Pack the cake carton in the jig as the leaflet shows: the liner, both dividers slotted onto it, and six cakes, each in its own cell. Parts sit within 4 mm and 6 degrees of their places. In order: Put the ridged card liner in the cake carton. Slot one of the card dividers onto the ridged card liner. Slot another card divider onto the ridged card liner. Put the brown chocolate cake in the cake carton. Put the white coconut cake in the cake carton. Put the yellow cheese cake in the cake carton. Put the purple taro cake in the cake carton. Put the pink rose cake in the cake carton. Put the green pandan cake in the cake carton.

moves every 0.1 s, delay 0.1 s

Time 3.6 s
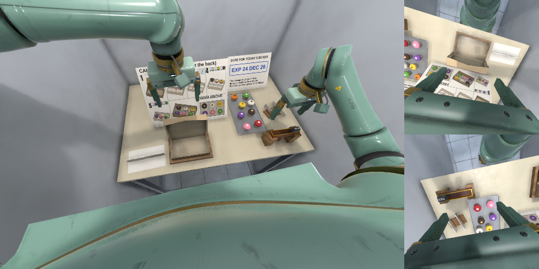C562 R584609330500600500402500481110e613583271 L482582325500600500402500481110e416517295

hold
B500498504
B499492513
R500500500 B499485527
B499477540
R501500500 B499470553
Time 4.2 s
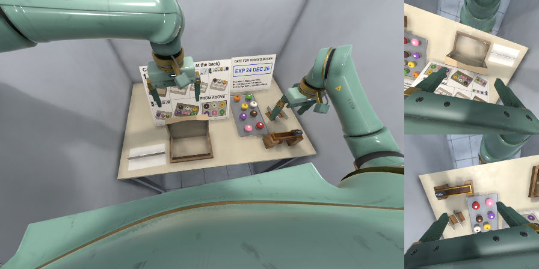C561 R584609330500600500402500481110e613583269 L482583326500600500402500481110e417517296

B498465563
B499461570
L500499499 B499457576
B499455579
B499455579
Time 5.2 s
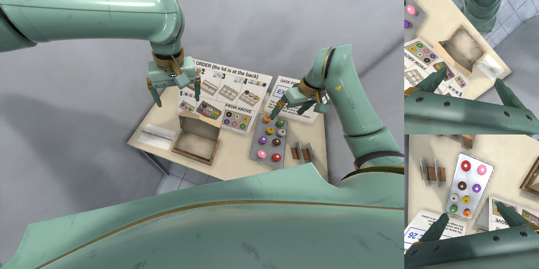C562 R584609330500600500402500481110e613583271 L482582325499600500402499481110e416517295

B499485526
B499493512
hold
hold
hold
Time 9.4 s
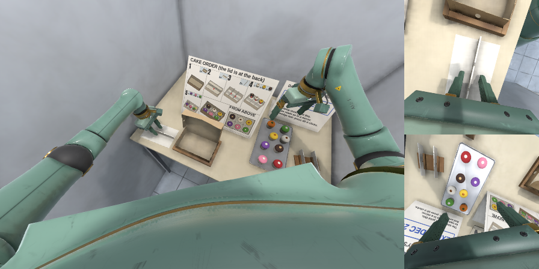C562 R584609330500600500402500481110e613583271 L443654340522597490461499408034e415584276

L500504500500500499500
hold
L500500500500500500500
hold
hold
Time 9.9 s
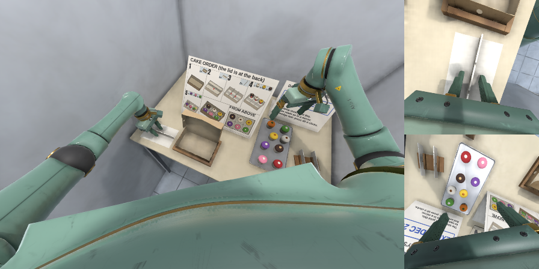C562 R584609330500600500402500481110e613583271 L443656340523597490461500408034e416585276

hold
L500499500500500500466
hold
hold
hold
hold
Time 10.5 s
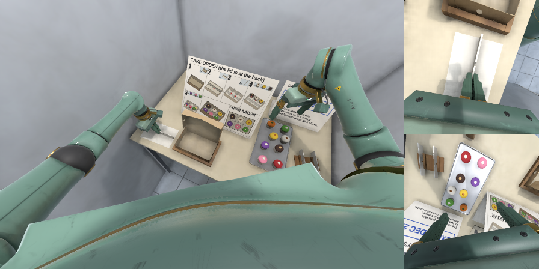C562 R584609330500600500402500481110e613583271 L443656340523597490461500408002e416585276

L500494499
L500485499
L501474496
L503464491
L509465481500501500500
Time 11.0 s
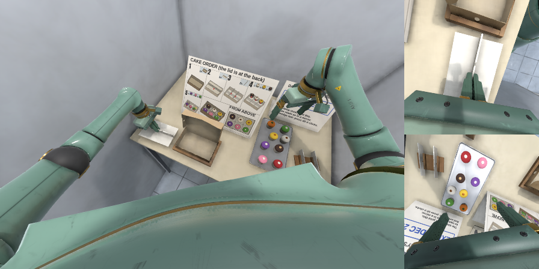C562 R584609330500600500402500481110e613583271 L443649339522597491461500408002e412584275

L518473471
L529485466500502499500
L538493467501503498500
L544500469502503498500
L548503471502503499500
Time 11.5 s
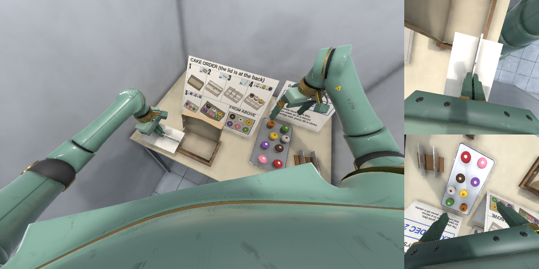C562 R584609330500600500402500481110e613583271 L456639325523597493458503409002e404586268

L547504474501502499500
L543503477
L533502482
L521501488
L511500493
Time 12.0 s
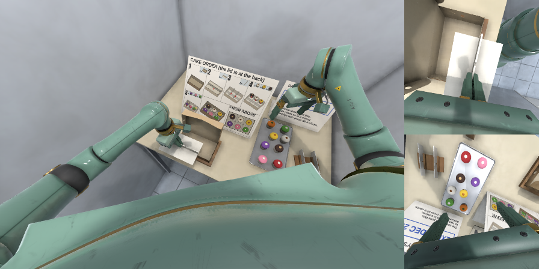C562 R584609330500600500402500481110e613583271 L477641313524597494456505410002e412592266

L505500496
hold
L501500499
hold
hold
L501499500
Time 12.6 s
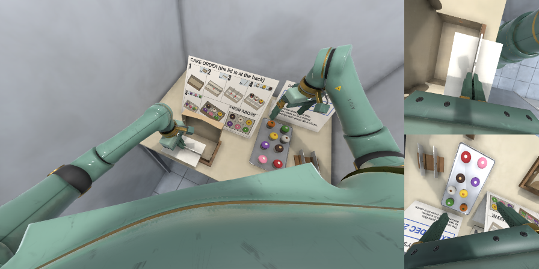C562 R584609330500600500402500481110e613583271 L479641312524597493456505410002e412593266

L506498499503501500500
L512495497506501501500
L523492495511500501500
L531490497515500501500
L529491511514501501500
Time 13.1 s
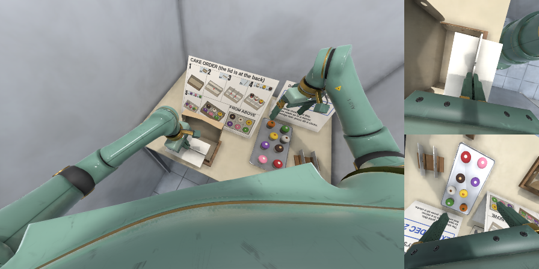C562 R584609330500600500402500481110e613583271 L487638311523597507456517412002e416595265

L522494524511501501500
L513497525508501501500
L507500517
L503507508503500500500
L501513502501500499500
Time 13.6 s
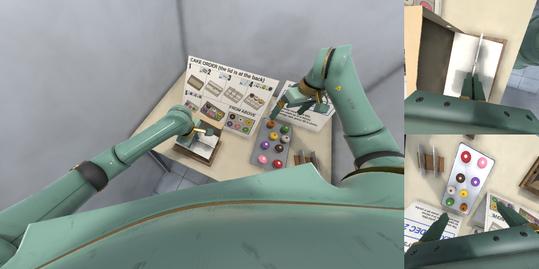C562 R584609330500600500402500481110e613583271 L494637320521596518454527415002e423594268

L500513499499500497500
L500509500497500494500
L499510500496500492500
L499514500496500491500
L499519500496500495500
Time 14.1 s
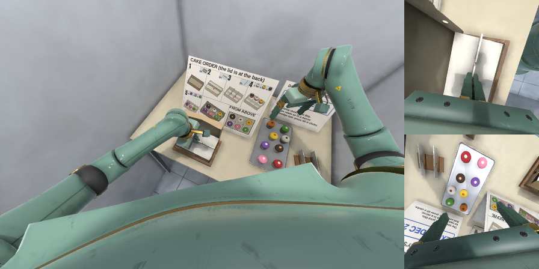C562 R584609330500600500402500481110e613583271 L495644320531594514457527414002e422596265

L499523500496500499500
L500520501492500503500
L500514501489500506500
L500510501487500507500
L500509501488500506500
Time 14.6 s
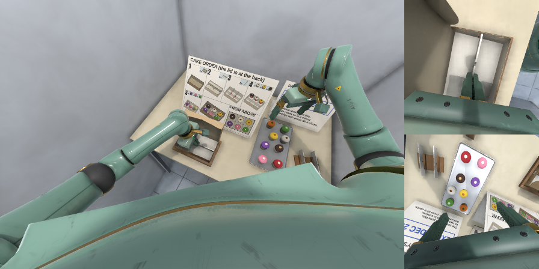C562 R584609330500600500402500481110e613583271 L494654320526597499456511411002e429595269

L500507501491500504500
L500504500494500503500
hold
hold
hold
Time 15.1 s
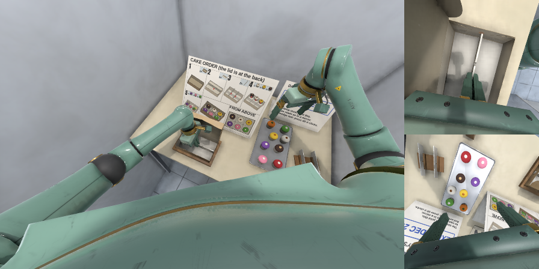C562 R584609330500600500402500481110e613583271 L494656321521597490456500410002e434593273

L500500500500500500518
hold
hold
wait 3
R500499500500500500460 L499498500503500498500
R500499500500500500460 L498495499506500497500
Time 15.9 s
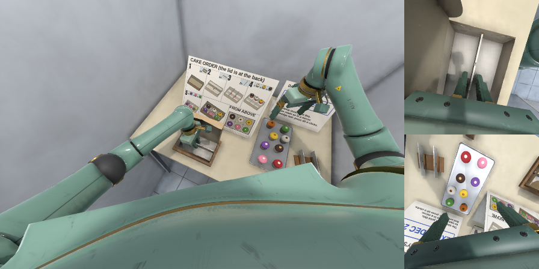C562 R584609330500600500402500481110e613583271 L495656321521597490456500410020e434593273

R500500499500500500460 L496488496510499495500
R500500499500500500460 L495479493513500494500
R499499499500500500463 L492466490509503497500
L488457490503507501540
R500500500 L477457494499511505540
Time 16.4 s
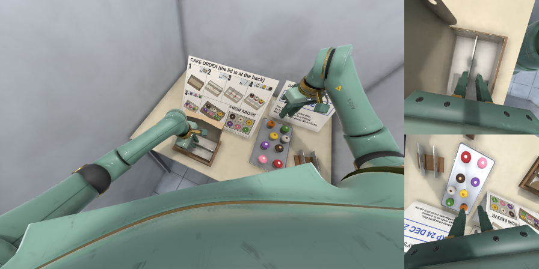C561 R584609330500600500402500481028e613583271 L492644318528596505454518413023e420594268

L465463498498514508540
L454471500498515509540
L448477501498516509538
L445480501498516510500
L446480502498516510500e473478502
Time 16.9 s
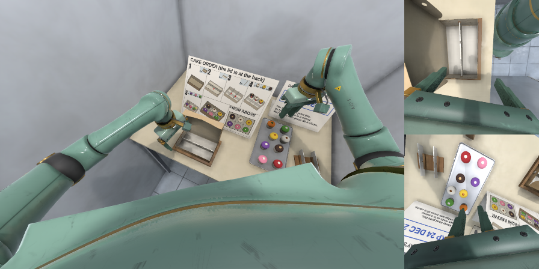C562 R584609330500600500402500481028e613583271 L474630317517599499434510425110e408585272

L449482503499514509500
L454485504500512507500
L466490503500507504500
L480495500
L491497499499500501500
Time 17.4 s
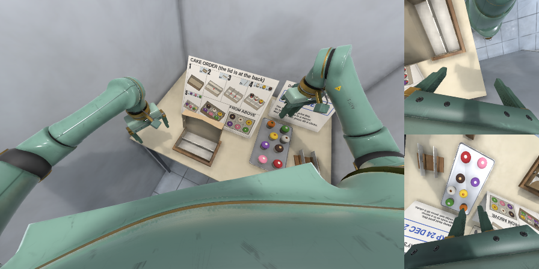C562 R584609330500600500402500481028e613583271 L450622319504600496419501441110e396576271

L495498500
hold
hold
hold
hold
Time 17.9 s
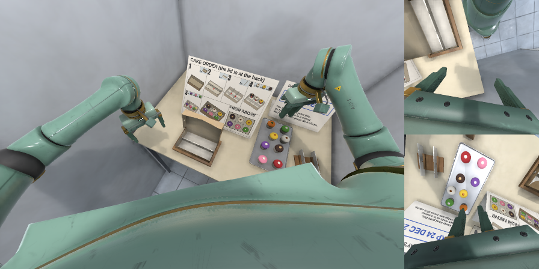C562 R584609330500600500402500481028e613583271 L447621319503600495419499441110e394575270

R500497500 L500498500e498493501
R500491500e500491500 L500491500e493475505
R500482500e500483499 L500482500e490457507
R500475499e500477500 L500475499e491450507
R501471499e502473501 L500471499e493450506
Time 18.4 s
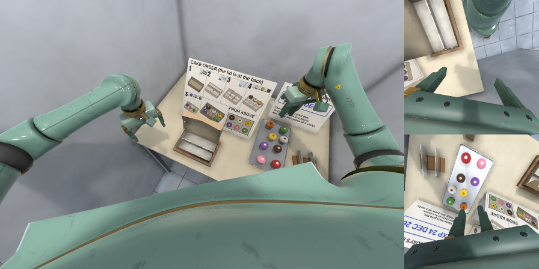C562 R584608331500600500402500481028e613583272 L447620320502600496419499441110e391566274

R500474499e501476500 L500474499e496458504
R500476500e500477500 L500475500e497461503
R500479500e499479499 L500478500e499464502
R500482500e497481498 L500481500e499466502
R500489499e496488497 L500489499e500473502
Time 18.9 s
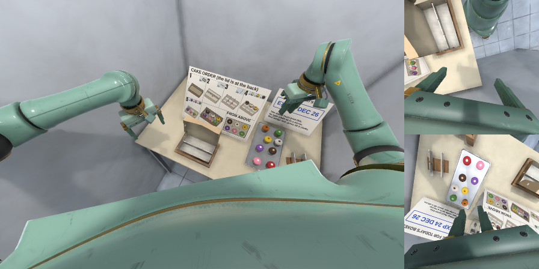C562 R584607333500600500402500481028e613583274 L447619322503600495419499441110e389559277

Le500485502
hold
hold
hold
L500499500
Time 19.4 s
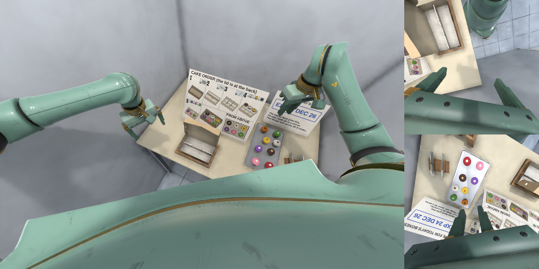C562 R584609333500600500402500481028e612583274 L447621322503600495419499441110e389555279

B499500505
B496499519
B491498537
B488497551
B486497559
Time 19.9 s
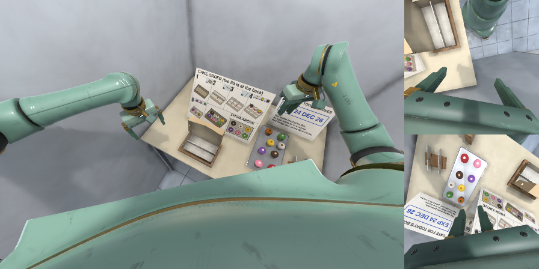C562 R584609333500600500402500481028e612583274 L447621322503600495419499441110e389555278

B486497559
B488498551
B492499536
B496499517
R500500501
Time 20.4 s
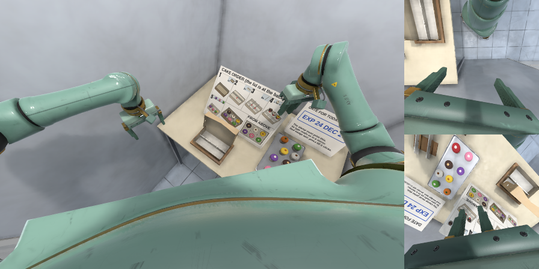C561 R584608333500600500402500481028e612583275 L447621322503600495419500441110e390555279

hold
hold
hold
hold
hold
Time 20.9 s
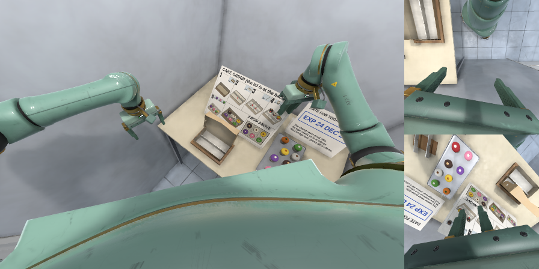C561 R584608333500600500402500481028e612583274 L447621322503600495419499441110e389555279

hold
R501500500
R502501501501500497500
R506503503502500493500
R512505505504500489500
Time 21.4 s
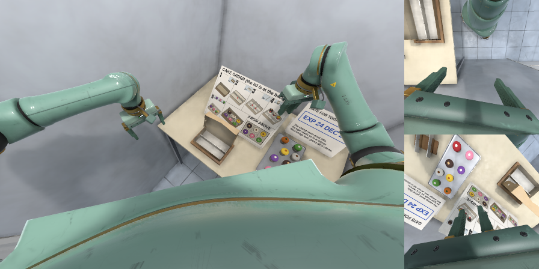C562 R585609334504600501402505481028e612583274 L447621322503600495419499441110e389555279

R517507507506499485500
R521507510508498480500e505494499
R524505513510498476500e508491500
R527500517513496472500e508491500
R526496519516493470500e507492499
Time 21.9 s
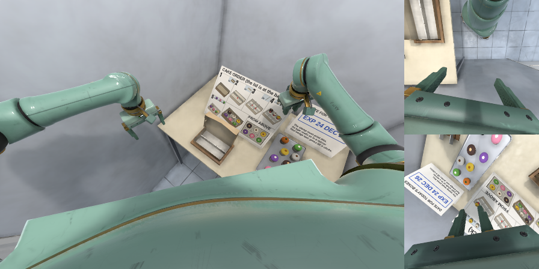C562 R595612339536592514409538481028e614581274 L447621322503600495419499441110e389555279

R522490521519489468500e508491498
R515484522522485467500e509490497
R504479522524480468500e510489496
R492474522524474467500e511488495
R486469524519467462500e512486493
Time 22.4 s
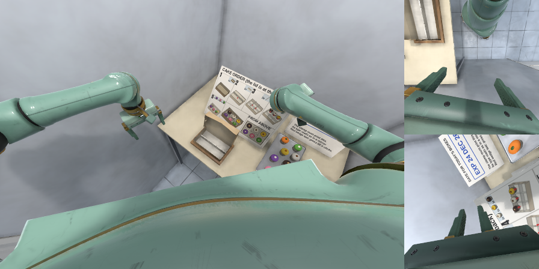C562 R602603351568541560457589488028e619575273 L447621322503600495419499441110e389555279

R483465525512463453500e513485491
R477467522506463444500e513485490
R465476514502463437500e513484490
R453490504500463434500e513483490
R445508492500463432500e512482491
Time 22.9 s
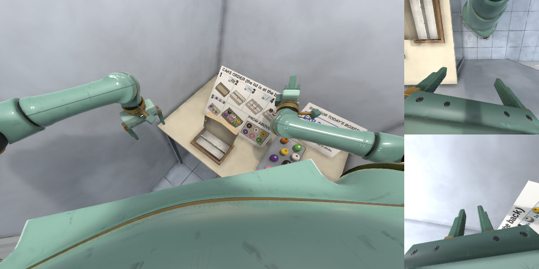C562 R586589361523485596557582499028e625567268 L447621322503600495419499441110e389555279

R443528479500463431500e511482492
R447548465499462430500e511480492
R458566452499461431500e510480493
R474578440499460433500e509479495
R494585432499460435500e508480495
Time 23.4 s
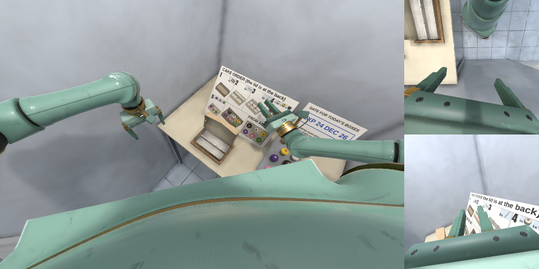C562 R562612345452503588587492548028e630560265 L447621322503600495419499441110e389555279

R515587426498459438500e508479495
R535583423498459441500
R552574425497460445500
R565562429497460449500
R573549435496462454500
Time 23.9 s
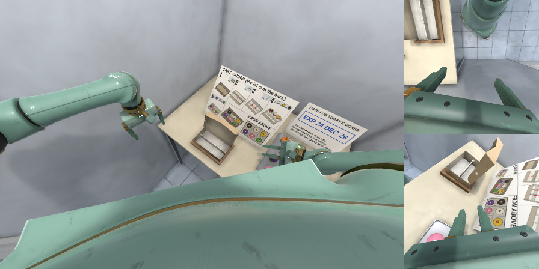C562 R580657303445574539484445582028e633549262 L447621322503600495419499441110e389555279

R576535443495465459500
R574523452495468464500
R570514460495471468500
R561507469495475473500
R551502477496479478500
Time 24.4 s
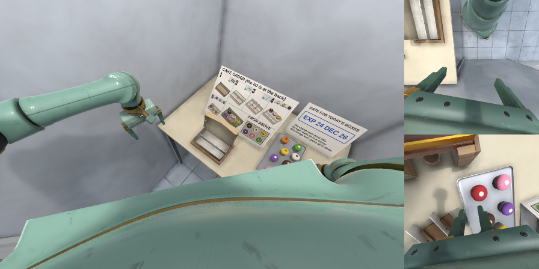C562 R617668280486598511420482557028e634543262 L447621322503600495419499441110e389555279

R540499483497484483500
R528498489498489488500
R516498494499494493500
R507499498499497497500
hold
